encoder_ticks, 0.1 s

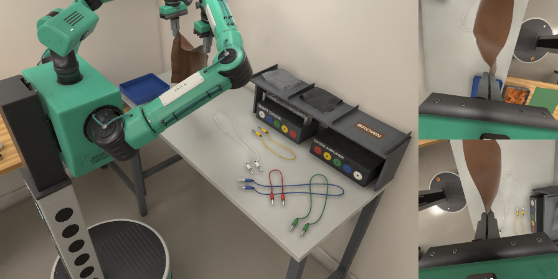R joints 117 21 -91 82 118 -96 -25, 589 -38 1253, -2 12 -99, 100 -2 -2, 2. L joints 123 36 -100 89 120 -96 -37, 590 175 1248, -1 -10 -99, -100 0 1, 2. Torso joints 641. Base. Camera -242 -1069 1891, 49 60 -64, 77 -63 0
3384,2290,1014,2982,3393,953,1761,2,3448,2462,911,3057,3416,954,1630,2,641,0,0,2048

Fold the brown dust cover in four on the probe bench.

3384,2289,1014,2981,3393,953,1761,0,3448,2462,911,3057,3416,953,1629,0,641,0,0,2048
